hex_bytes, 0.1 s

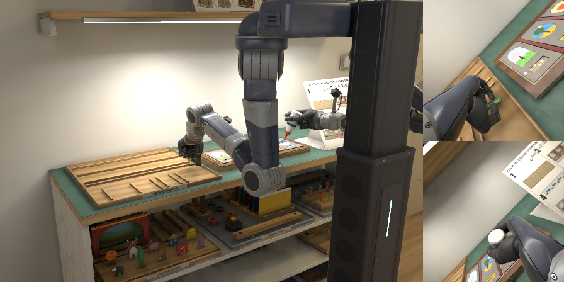R 284 336 1466, -97 16 17, 17 0 98, 9, tips 15 34 124, 23 58 125, 6 59 125, -10 42 57, -22 42 52. L -61 470 1325, 0 100 -1, 34 -1 -94, 2, tips 18 -34 106, 19 -57 107, 6 -45 64, -10 -42 58, -21 -41 53. Base. Camera 1337, 0 28 96, 100 1 0

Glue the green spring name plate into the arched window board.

800800800800800800FEA8008008008008008008008008008008008008008008008AE7DE7EE7FF8027A4FFF800800800800800800800800800800800800800800800800800800
